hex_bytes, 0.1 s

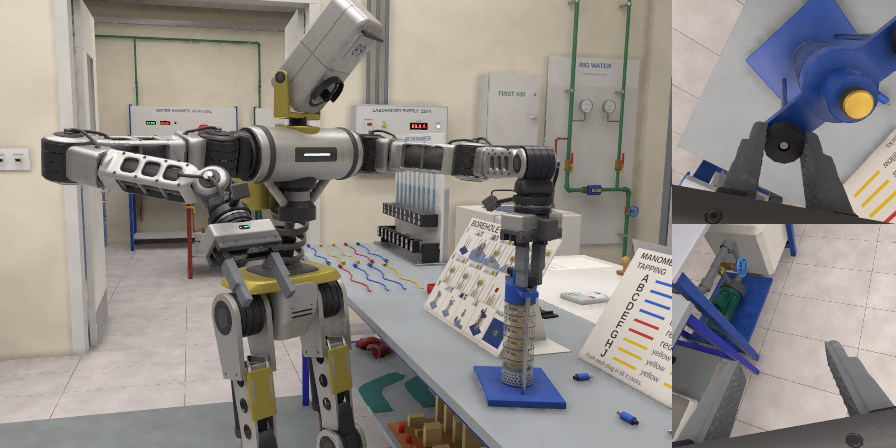R -101 219 862, 46 69 -55, -77 0 -64, 65. L 351 241 1058, 0 100 0, 85 0 53, 28. Base. Camera 476, 0 13 99, 100 -1 0

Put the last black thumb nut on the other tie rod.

800800800800800800685800800800800800800E1B800800800
